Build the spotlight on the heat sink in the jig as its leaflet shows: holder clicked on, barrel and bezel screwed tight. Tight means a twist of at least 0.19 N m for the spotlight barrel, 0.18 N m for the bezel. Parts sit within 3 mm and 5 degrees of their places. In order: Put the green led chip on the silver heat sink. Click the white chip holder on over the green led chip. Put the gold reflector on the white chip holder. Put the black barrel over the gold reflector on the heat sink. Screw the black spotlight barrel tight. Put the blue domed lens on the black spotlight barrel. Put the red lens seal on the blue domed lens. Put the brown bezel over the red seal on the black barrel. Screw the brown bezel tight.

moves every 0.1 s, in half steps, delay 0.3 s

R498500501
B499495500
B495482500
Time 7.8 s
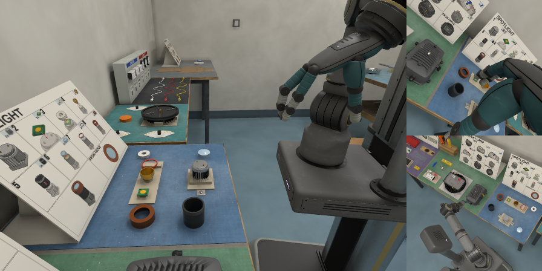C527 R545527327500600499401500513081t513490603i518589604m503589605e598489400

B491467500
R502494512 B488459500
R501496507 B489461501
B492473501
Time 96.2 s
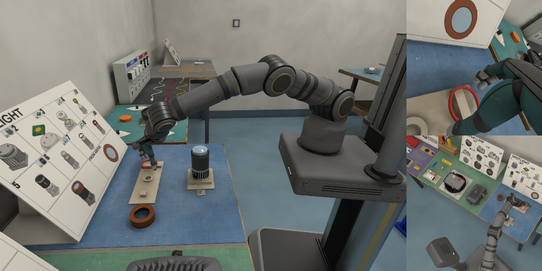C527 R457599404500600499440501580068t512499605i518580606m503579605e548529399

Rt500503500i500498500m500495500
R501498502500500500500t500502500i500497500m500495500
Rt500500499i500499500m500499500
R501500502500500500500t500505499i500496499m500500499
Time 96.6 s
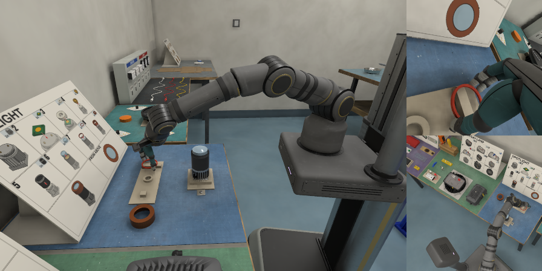C527 R457600405500600499440500580051t512508605i518570606m503572605e548529399

Rt501510499i500494499m500499499
R501498502500500500500
R501494502t501511499i500492499m500495500
R500488500i500491499
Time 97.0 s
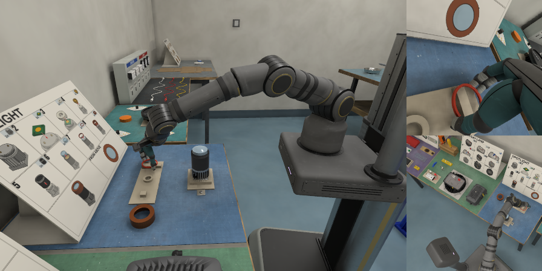C527 R457600405500600499440500580048t512509604i518569606m503570605e548529399

R500476500m500495500
R498466501
R500458503t500509500i499494500m500497500
R501460502t500508500
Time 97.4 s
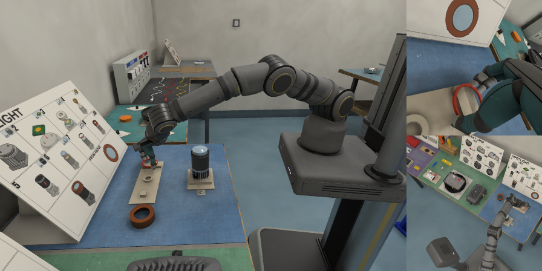C527 R457599404500600500440500580045t513510604i518568605m503569605e549529399

R501470502t500507500i499495500m500498500
Rt501506500i500496500
hold
hold
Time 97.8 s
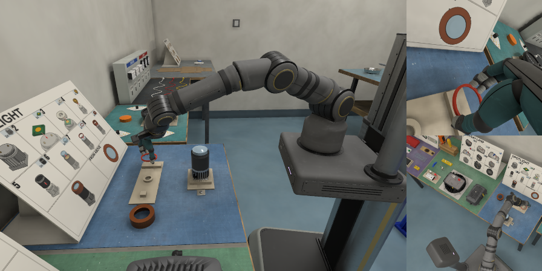C527 R457593404500600499440500580046t512510605i518568605m503568605e550526400

Rt500509499i499494499
R501496502500498500500t500510499i499493499m501497499
R504478499500490500500
R512454495502480499500t500509499i500494499
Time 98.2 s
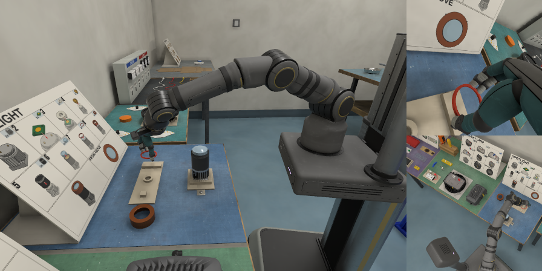C527 R457591404500600499440500580046t513509605i518568606m503568605e550525400

R531436490502472499500t500508499
R554428484502466499500i500495500
R579428473503462497500
R597432466503460497500t501508500m500498500
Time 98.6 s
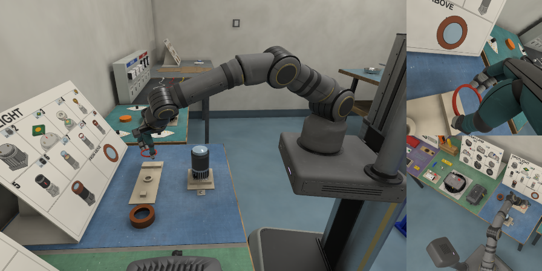C527 R458588404500600500436500577045t513510605i518567605m504568605e552522400

R609446459503458497500t501507500
R613458455503458497500i500496500
R615470454503460497500
R611480455503462497500
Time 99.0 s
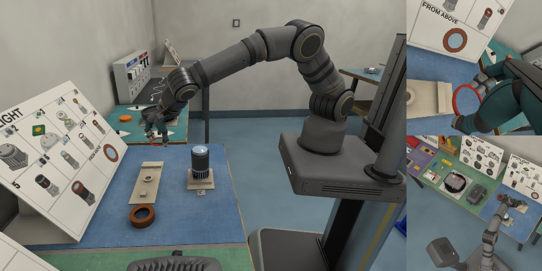C527 R472574399500600502419499558046t512509605i518567606m504568605e570502403

R596498462503466497500i499495499
R575514471503470497500
R543528485
R517530496500492497500t501508499m500497499
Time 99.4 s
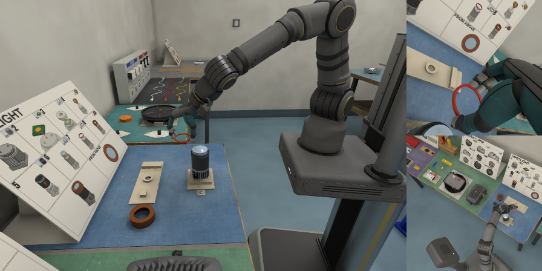C527 R490570392500600504408499539046t513510605i518568606m504569605e583494408

R503522500t501509499i500495500
hold
Ri500494500
R498500501t500508500
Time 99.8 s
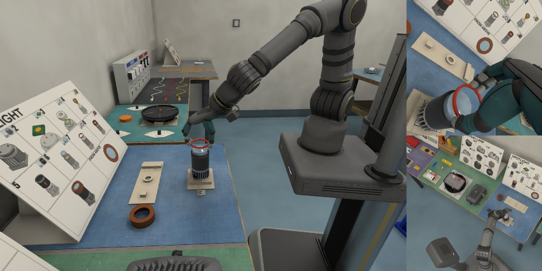C527 R500573388500600505404499527046t513509605i518567605m504568605e589491411

hold
R498500501498500501500t500507500i500495500
R501504507485500504500
R502506512474500509500t500508499
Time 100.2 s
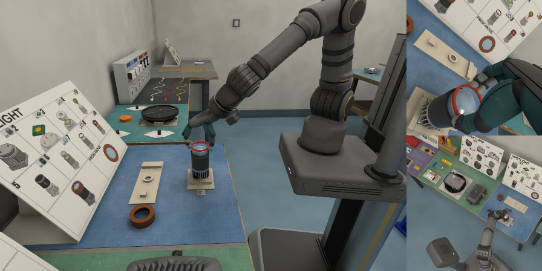C527 R500574388501600505404499527046t513510604i518568606m504568605e588492411

R502508512471500509500i499495499
R501508507477500506500
R500508500
R497506497500500500500
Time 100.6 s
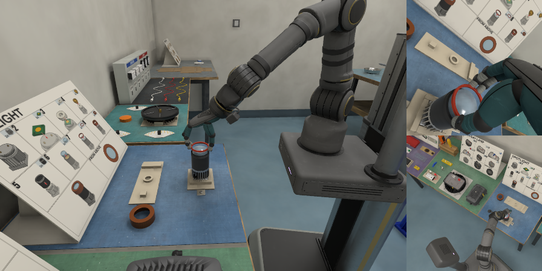C527 R500575388499600498404499527046t513509605i518567606m504568605e589491412

R498504494515500496500
R498502494526500494500
R497502497523500494500
hold
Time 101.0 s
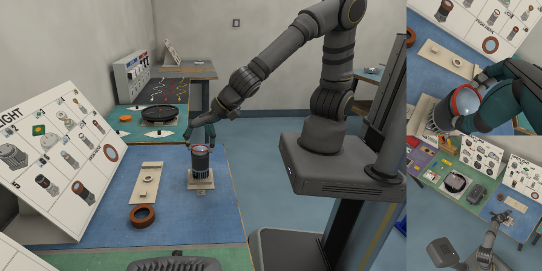C527 R500577388496599490404499527046t513510604i518567605m504568605e590491413

hold
hold
hold
hold
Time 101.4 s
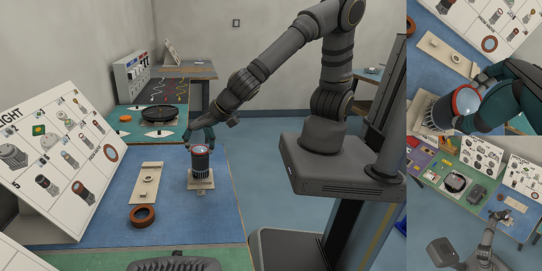C527 R499577388499600501404499526046t513510604i518567605m504568605e588492411

hold
hold
R498500501
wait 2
R500502503501500502500
R500506503504500502500t500505500i500497500m500498500
Rt500502500i500499500m500499500
R498504501503498500500t500499500i500501500m500501500
Rt500499500i500501500m500502500
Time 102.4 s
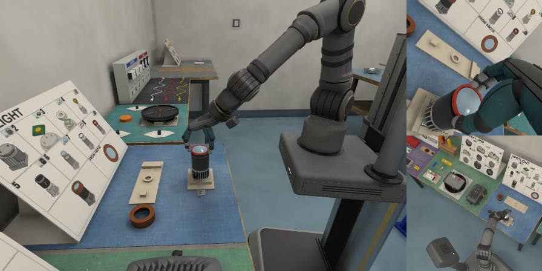C527 R499577388499600502404498527046t513509604i518567605m504568605e588492411

R500502503t500499500i500502500m500503500
Rt500498500i500503500m500503500
R500498503t500495500i500507500m500506500
R498482501t500489500i500511500m500510500
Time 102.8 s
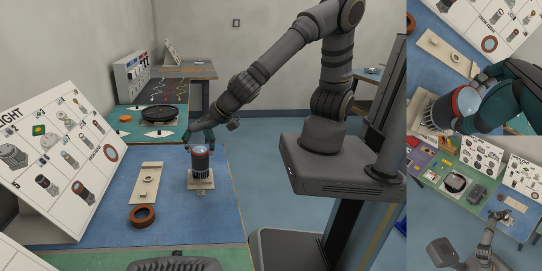C527 R499578388499600504403498526049t512507604i518568605m503570605e587492410

R497466500500498500500t500498500i500503500m500502500
R487454487500488500500t500496500i500505500m500504500
R474454472499476498500t500494500i500507500m500507500
R450468446499464498500t500493500
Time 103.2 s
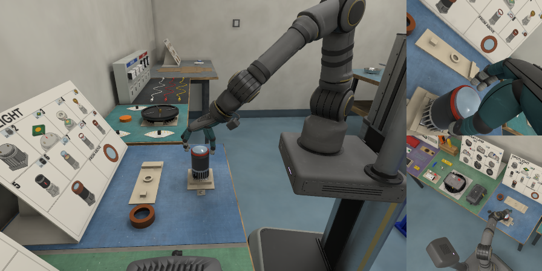C527 R499577388499600504403498526065t512500605i518577606m503577605e588492410

R430488426497454500500
R414508413497448500500
R409522409497444500500
R409530407496440498500
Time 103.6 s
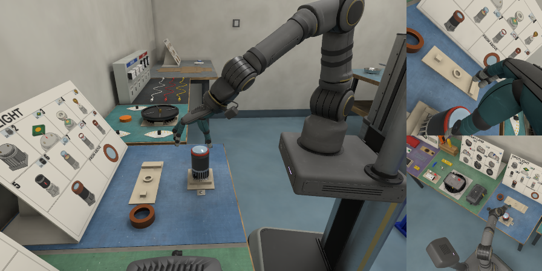C527 R494570382499600503401498511077t512494605i518584606m503584605e587492411

R412538407496438498500
R418552414496438498500
R427566425497442500500
R442574446497446500500
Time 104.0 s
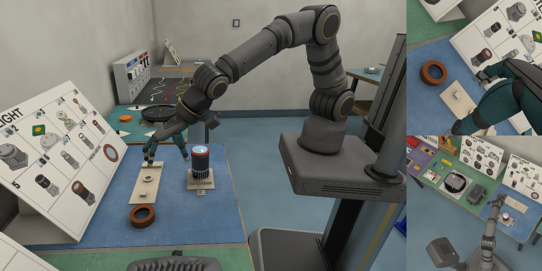C527 R477575363500600502404500472078t512494605i518585606m503585605e568503406

R459576464497452500500
R476566484497464500500
R488554492497476500500
R496532498
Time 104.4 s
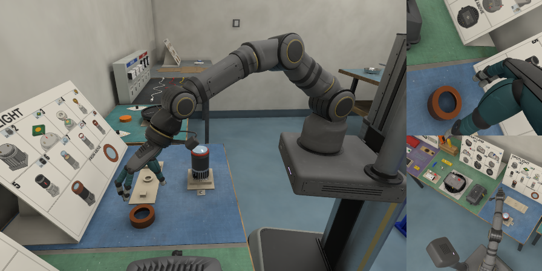C527 R466587352501600501419501442078t512494605i518585606m503585605e551519407

hold
R501504502498498501500
hold
hold
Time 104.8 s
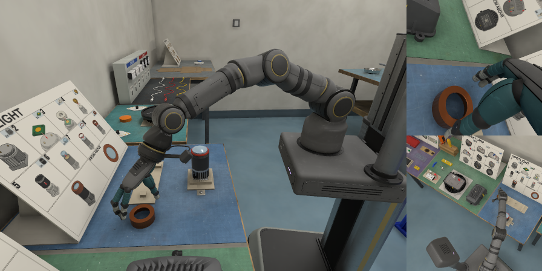C527 R464594351501600501425501434078t512494605i518585606m503585605e547526408

R503512500
R502524499
R502532499
R500530500t500502500i500498500m500497500
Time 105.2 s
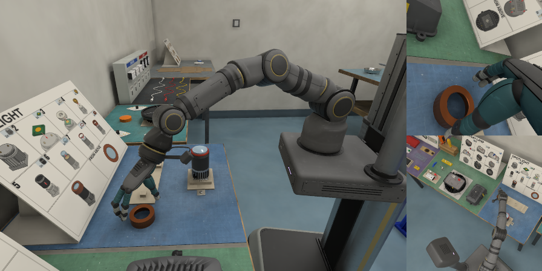C527 R464594351500600500426500433078t512494605i518585606m503585605e547526408

R500524500t500503501m500498501
R500518500t500513502i500493501m500495500
Rt500503500i500497500m500495500
Rt500507499i500493500m500491500
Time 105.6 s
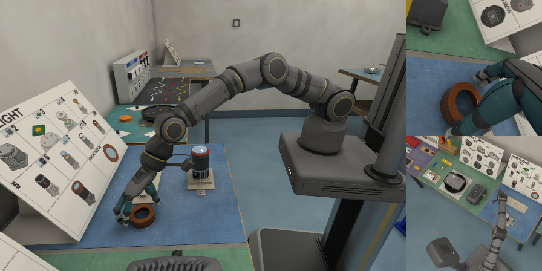C527 R465600350500600500426500433076t513495605i518583606m503583605e546528408

Rt500504498i500493499m500495500
R500500503t500505499i500498499m500495500
Ri500498500m500497500
R501500502t500507500i500495500m500497500
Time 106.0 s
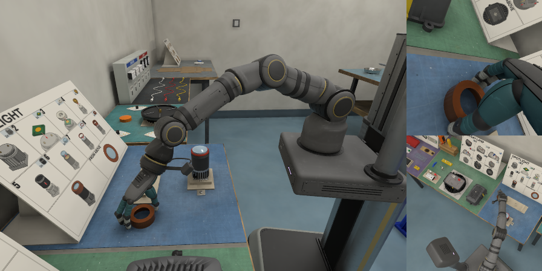C527 R464601350500600500426500433061t513503605i518576606m503576605e546529407

Rt501520499i500487500m500493499
Rt502529495i499482498m500490498
R501496502t502525497i499485499m500491499
R501490502t502523497i499484499m500490499
R501478502t501518498i500487499m501492499
R501466502t501515498i500490499m501494499
